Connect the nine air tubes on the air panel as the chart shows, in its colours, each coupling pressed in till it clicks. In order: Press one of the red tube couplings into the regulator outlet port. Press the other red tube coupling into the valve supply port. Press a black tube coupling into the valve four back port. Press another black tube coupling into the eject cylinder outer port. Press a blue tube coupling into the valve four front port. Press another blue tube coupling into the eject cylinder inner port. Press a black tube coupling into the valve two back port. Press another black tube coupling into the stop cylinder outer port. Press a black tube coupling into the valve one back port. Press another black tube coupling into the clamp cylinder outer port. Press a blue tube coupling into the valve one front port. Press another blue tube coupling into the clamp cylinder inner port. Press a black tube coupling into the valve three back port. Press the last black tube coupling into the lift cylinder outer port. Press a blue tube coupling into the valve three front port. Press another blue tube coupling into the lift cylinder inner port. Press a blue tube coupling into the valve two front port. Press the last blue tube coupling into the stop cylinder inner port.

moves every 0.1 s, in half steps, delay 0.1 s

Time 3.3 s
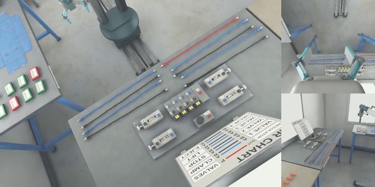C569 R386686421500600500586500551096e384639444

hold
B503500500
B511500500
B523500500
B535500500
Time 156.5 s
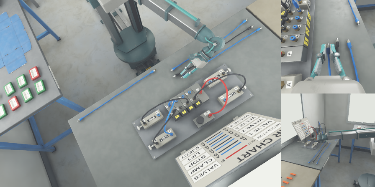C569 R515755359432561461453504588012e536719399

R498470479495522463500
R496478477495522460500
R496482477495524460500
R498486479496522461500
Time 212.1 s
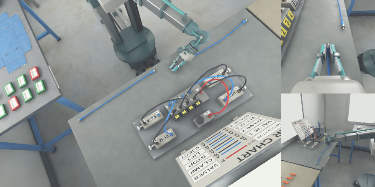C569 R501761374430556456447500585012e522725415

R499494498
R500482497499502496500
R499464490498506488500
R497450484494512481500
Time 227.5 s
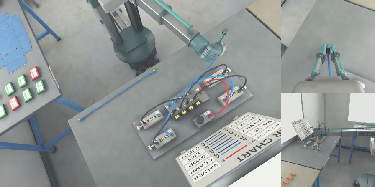C569 R569753397546572552581490442012e527711385

R443488498457488505500
R451490492458486506500
R460490487464488507500
R473492489474490506500
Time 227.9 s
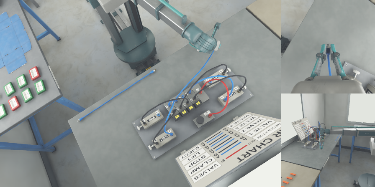C569 R560751397541583537585480451012e520704394

R485496492
hold
hold
hold
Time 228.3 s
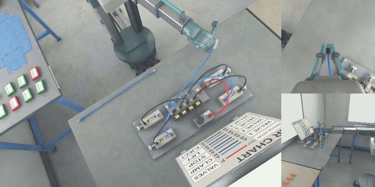C569 R558750396538587531587478455012e519700396

R490494488487494503500
R481490474474488506500
R475484458462482508500
R475482448457480511500
R478480440453478513500
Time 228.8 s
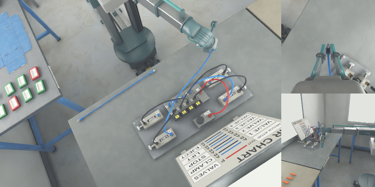C569 R555749393535590524589476462012e519698397

R480478433453476516500
R482476432453476516500
R482478429453476516500
R482476429453476516500
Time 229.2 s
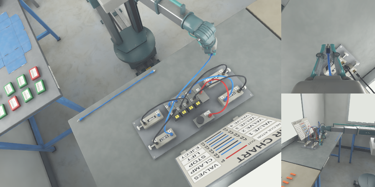C569 R552746383527596505595475479012e520692398

R483476430452476514500
R483476430452476514500
R483478433452476514500
R483478433453476516500
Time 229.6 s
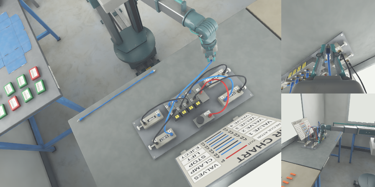C569 R550742372520597484598479498012e521689399

R483480433453476516500
R483484430452476514500
R483490428452476514500
R488504424458480512500
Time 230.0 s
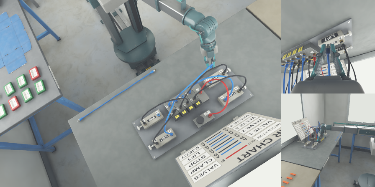C569 R547739362516591463598489515012e521689401

R494516424465482511500
R500524438475488508500
R502526453
hold
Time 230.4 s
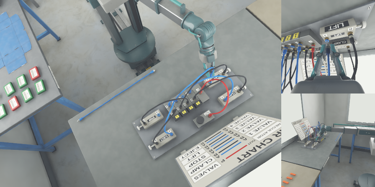C569 R546740350515583447597499526012e520694399

R501510486
hold
hold
R500500500
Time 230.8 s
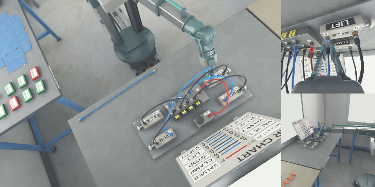C569 R546743347515582444596500527012e521697397

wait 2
R498506501496500498500
R500512503493500498500
R500518503
R500520500
